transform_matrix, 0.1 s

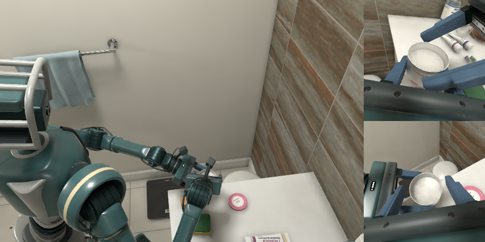R 389 -342 119, 68 34 -65, 45 -89 0, 81. L 392 -344 80, 30 -88 -36, -95 -32 0, 62. Camera -91 -682 1002, 52 47 -71, 63 -78 -6
right matrix: 0.579 0.455 0.676 0.389 0.297 -0.891 0.344 -0.342 0.759 0.001 -0.651 0.119; gripper: 0.081
left matrix: 0.116 -0.947 0.298 0.392 -0.341 -0.320 -0.884 -0.344 0.933 0.001 -0.360 0.080; gripper: 0.062

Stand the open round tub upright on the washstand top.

right matrix: 0.578 0.462 0.673 0.389 0.302 -0.887 0.350 -0.342 0.758 0.001 -0.652 0.120; gripper: 0.053
left matrix: 0.115 -0.947 0.300 0.392 -0.340 -0.321 -0.884 -0.344 0.933 0.000 -0.359 0.081; gripper: 0.051
